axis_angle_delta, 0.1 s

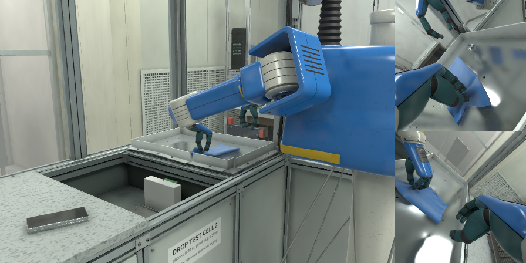R 465 -264 119, 5 -1 -100, 98 -21 5, 30, tips 15 24 124, 21 70 125, 4 69 125. L 583 -98 20, -1 -3 -100, 23 97 -3, 2, tips 15 -34 125, 21 -51 126, 5 -51 125. Base. Camera -297 1019 418, 62 -75 -21, -77 -63 -1

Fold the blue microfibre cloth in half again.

right position: 0.1 0.0 0.0; gripper: 3.1; thumb: 0.0 0.0 0.1; index: 0.0 0.0 0.0; middle: 0.0 0.0 0.0
left position: 0.0 0.0 -0.4; rotation: 0.38 0.91 -0.16 0.2; gripper: 0.0; thumb: 0.5 -3.7 -1.8; index: -0.2 2.3 -1.2; middle: 0.0 1.0 -0.6
base: 0.0 0.0 0.0
